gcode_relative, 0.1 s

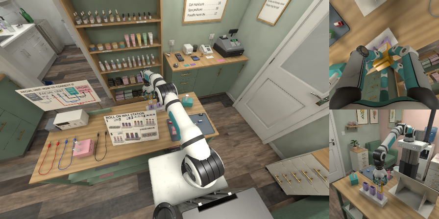R 769 128 226, -7 0 -100, 100 4 -7, 24, tips 0 -20 143, 27 -8 147, 12 16 143, -11 16 143, -29 -9 146. Base. Head -14 53. Camera 17 170 1003, 58 -15 -80, -25 -97 0

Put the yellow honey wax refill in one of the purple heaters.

G91 G1 X0.1 Y-0.1 Z-2.4 A0.0 B0.0 C0.0 S9.0
